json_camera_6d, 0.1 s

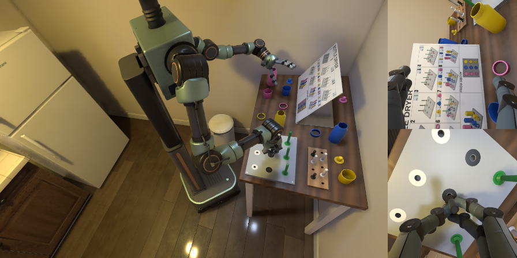R 410 117 985, 34 50 79, 90 -42 -12, 0, tips 0 -8 144, 12 11 147, -12 -2 143. L 521 -313 1098, 57 79 -21, -25 42 87, 126, tips 0 75 145, 12 -74 147, -12 -74 147. Base. Camera 994, -23 -60 -77
{"right": {"position": [0.410, 0.117, 0.985], "rotation": [-0.274, -0.755, 0.595, 0.899, -0.421, -0.120], "gripper": 0.000, "thumb": [0.000, -0.008, 0.144], "index": [0.012, 0.011, 0.147], "middle": [-0.012, -0.002, 0.143]}, "left": {"position": [0.521, -0.313, 1.098], "rotation": [-0.781, 0.448, -0.436, -0.248, 0.417, 0.874], "gripper": 0.126, "thumb": [0.000, 0.075, 0.145], "index": [0.012, -0.074, 0.147], "middle": [-0.012, -0.074, 0.147]}, "base": [0.000, 0.000, 0.000]}

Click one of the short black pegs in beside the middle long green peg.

{"right": {"position": [0.411, 0.121, 0.989], "rotation": [-0.279, -0.766, 0.579, 0.895, -0.426, -0.132], "gripper": 0.000, "thumb": [0.000, 0.008, 0.135], "index": [0.012, -0.011, 0.136], "middle": [-0.012, -0.007, 0.139]}, "left": {"position": [0.521, -0.313, 1.098], "rotation": [-0.781, 0.448, -0.436, -0.248, 0.417, 0.874], "gripper": 0.126, "thumb": [0.000, 0.075, 0.145], "index": [0.012, -0.074, 0.147], "middle": [-0.012, -0.074, 0.147]}, "base": [0.000, 0.000, 0.000]}
